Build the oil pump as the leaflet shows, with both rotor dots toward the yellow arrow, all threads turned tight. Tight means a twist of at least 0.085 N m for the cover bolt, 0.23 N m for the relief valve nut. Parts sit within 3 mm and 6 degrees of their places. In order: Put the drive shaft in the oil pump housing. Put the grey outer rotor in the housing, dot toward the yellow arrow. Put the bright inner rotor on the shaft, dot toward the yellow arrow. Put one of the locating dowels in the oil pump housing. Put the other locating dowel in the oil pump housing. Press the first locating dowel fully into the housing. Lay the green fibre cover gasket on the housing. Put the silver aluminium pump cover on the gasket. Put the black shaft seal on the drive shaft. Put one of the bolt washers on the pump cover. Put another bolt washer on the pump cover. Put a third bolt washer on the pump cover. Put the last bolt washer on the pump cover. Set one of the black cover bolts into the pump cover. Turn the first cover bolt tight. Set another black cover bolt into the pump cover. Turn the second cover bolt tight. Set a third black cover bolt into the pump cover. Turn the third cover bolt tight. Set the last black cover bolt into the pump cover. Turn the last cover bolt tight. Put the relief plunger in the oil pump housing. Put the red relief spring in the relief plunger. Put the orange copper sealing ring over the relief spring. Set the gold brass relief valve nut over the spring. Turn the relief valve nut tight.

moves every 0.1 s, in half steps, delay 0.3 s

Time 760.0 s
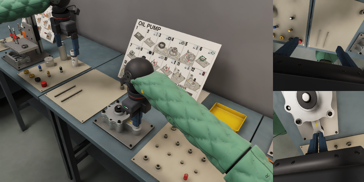C538 R503639385500600501564500577005e572602280 L428607458499600499576500435110e308583446

R499498498500500500517
hold
hold
hold
hold
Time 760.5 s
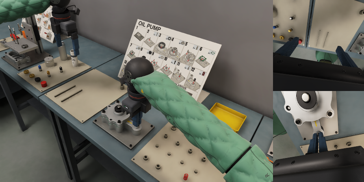C538 R503639385500600500564500577021e572602280 L428607458499600499576500435110e308583446

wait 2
R501490496
R501480496
R507464490500498500500
R517458478
R533470458
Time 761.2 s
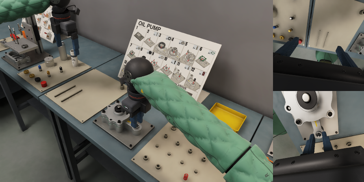C538 R503638385500600500564500577022e572601280 L428607458499600499576500435110e308583446

R546490441500500500504
R553502432
R553502432
R553504432500500500497
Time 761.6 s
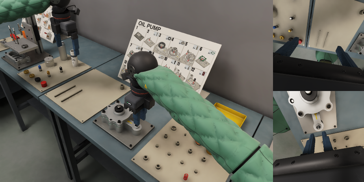C538 R508632379500600500563500578022e575599271 L428607458499600499576500435110e308583446

R553504432
R555504431e509500413
R553500432 Le512502503
R553500432
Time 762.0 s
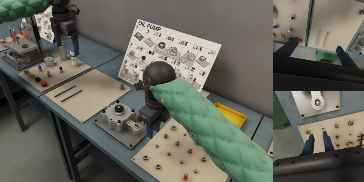C538 R519634366500600501563500578023e578600253 L428607458499600499576500435110e307583446

R552498434
R553508432
R551514438498500499504
R539530453
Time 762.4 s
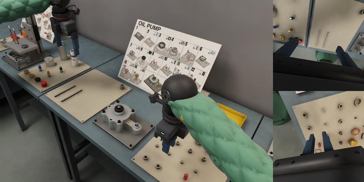C538 R530634352500600501563500578023e578599234 L428606458499600499576500435110e307583446

R524544474
R512540487500500500497
R506528493
R501510496
